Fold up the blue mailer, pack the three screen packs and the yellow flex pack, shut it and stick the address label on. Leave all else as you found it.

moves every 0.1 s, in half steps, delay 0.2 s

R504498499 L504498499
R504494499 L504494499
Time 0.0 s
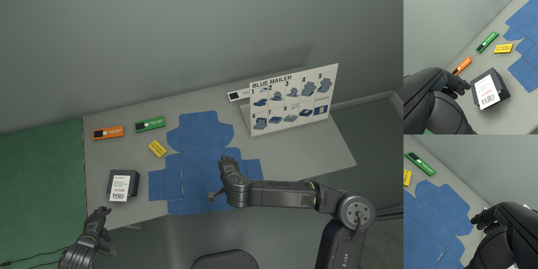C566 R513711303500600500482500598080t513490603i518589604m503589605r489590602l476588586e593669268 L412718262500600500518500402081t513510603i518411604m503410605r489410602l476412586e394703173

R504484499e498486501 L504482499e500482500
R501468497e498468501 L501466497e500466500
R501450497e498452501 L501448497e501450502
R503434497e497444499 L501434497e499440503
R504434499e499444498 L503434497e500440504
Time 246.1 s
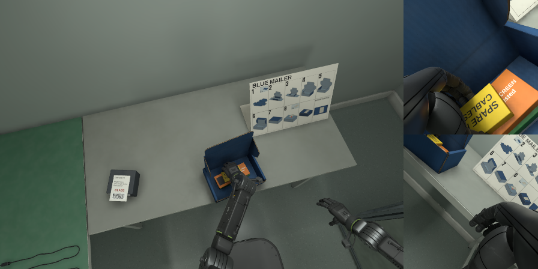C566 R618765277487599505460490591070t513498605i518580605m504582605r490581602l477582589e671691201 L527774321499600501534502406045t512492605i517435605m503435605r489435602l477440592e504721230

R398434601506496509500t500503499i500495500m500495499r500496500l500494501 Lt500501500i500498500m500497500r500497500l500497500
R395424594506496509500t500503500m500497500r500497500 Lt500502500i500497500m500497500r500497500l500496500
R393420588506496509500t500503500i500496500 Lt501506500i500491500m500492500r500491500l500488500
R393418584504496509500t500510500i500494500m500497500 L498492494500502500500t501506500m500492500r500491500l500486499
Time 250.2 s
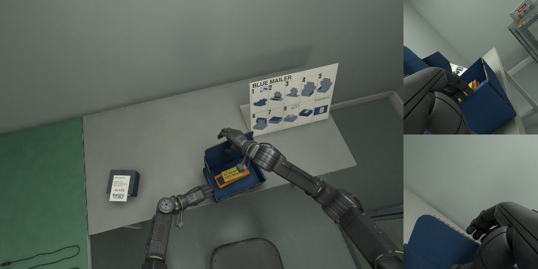C566 R515716335458589515457466584045t513510604i517568605m504569605r490569602l477571592e608705274 L496770293544587521421549464065t512498605i517422605m503420604r489423602l477424591e458710212

Li500504501m500507502
Lm500507502
R505498502 Lm500508502
R507498501 Li500504500m500508502
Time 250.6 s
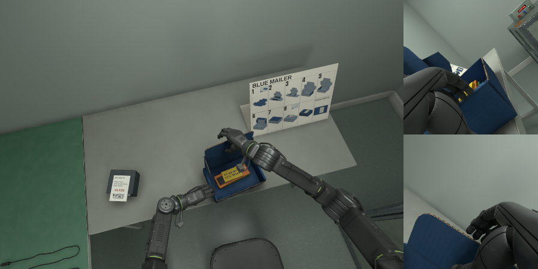C566 R515716335458589515457466584045t513510604i517568605m504569605r490569602l477571592e608705274 L496770293544587521421549464064t512498604i518422605m503421604r489423602l477424591e458710212

Lm500509502
Li500504500
Lm500510501
Lm500510501
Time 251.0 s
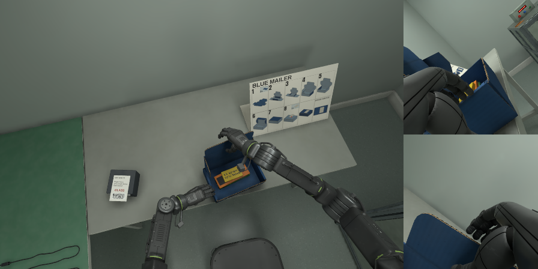C566 R515716335458589515457466584045t513510604i517568605m504569605r490569602l477571592e608705274 L497769293545587521421549464063t512498604i518424605m503421605r489423602l477424591e458710212

hold
Rt500505500i500495500m500495500r500495500l500495500 Lm500511501
hold
Ri500495500m500495500r500495500l500495500
Rt500504500i500495500m500495500r500495500l500495500 Lm500512501
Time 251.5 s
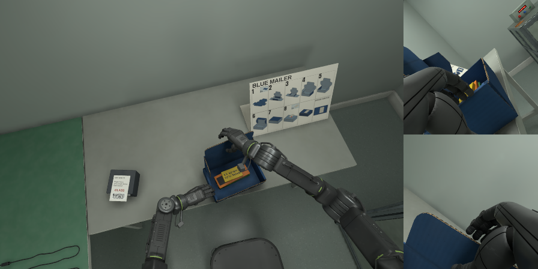C566 R515716335458589515457466584037t513514605i517564605m504564605r490565602l477567592e608705274 L497769293545587521421549464062t512498604i518425605m503422605r489423602l477424591e458710212

Rt500504500i500495500m500495500r500495500l500495500
Rt500504500i500495500m500495500r500494500l500495500
Rt500504500i500495500m500495500r500494500l500495500 Li501502501m500512500
Rt500504500i500495500m500495500r500494500l500495500 Li501501501m500513500
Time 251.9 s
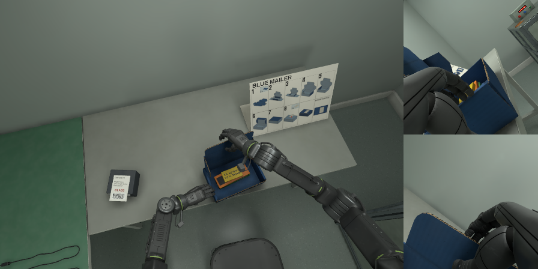C566 R515716335458589515457466584029t513518605i517559605m504559605r490560602l477562592e608705274 L497769293545587521421549464062t512498604i518425605m503422606r489423602l477424591e458710212

Rt499504500i500495500m500495500r500494500l500495500
Rt499505500i500495500m500495500r500494500l500495500 Li500501500
Rt500505500i500495500m500495500r500494500l500495500 Lm500513500
Rt500505500i500495500m500495500r500494500l501495500 Lm500514500
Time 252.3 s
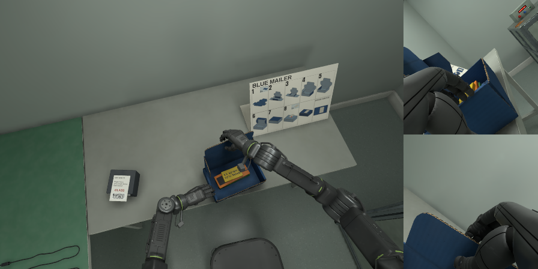C566 R515716335458589515457466584018t512522605i517553605m504553605r490553603l476556592e608705274 L497769293545587521421549464062t512498604i518425606m503422605r489423602l477424591e458710212

Rt500505500i500495500m500495500r500494500l501495500
Rt500505500i500495500m500495500r500494500l500495500
Rt500505500i500495500m500495500r500495499l500495500
Rt500505500i500494500m500495500l500495500 Lm500515499
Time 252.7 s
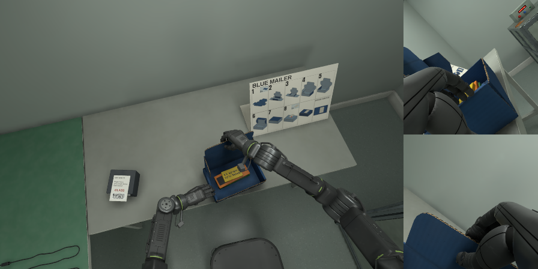C566 R516716335458589515457466584006t513528605i517548606m504547605r490545603l477550592e608705274 L497769293545587521421549464062t512498604i518425606m503422605r489423602l477424591e458710212

Rt500505500m500496500l500496500 Li500500499
Rt500505498i500497498m500499499r500497500l500495500
Rt501514494i499492496m500498498l500496500
Rt502522490i499488494m500496497
